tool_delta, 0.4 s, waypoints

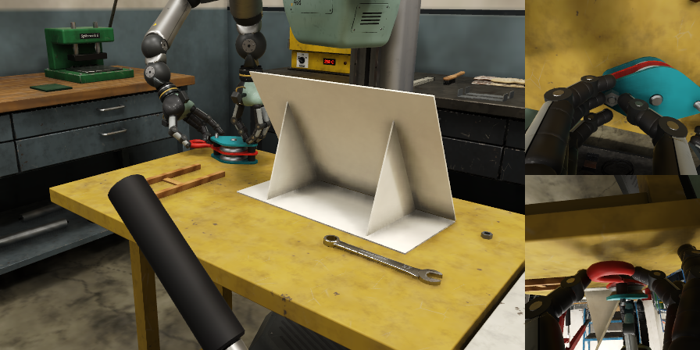R -186 368 1395, 51 73 -46, 67 0 74, 45, tips 0 -33 144, 23 78 145, 0 29 146, -23 78 145. L -28 332 1297, 0 100 0, -88 0 47, 13, tips 0 15 145, 23 -6 145, 0 -16 146, -23 -5 145. Base. Camera 1263, 0 32 95, 100 0 0

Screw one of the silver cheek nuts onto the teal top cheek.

R502502503499501499485t500519495i500501499m500471490r500500500 L500499500500500547487t500494498i500500500m500504499r500500500 B500500500
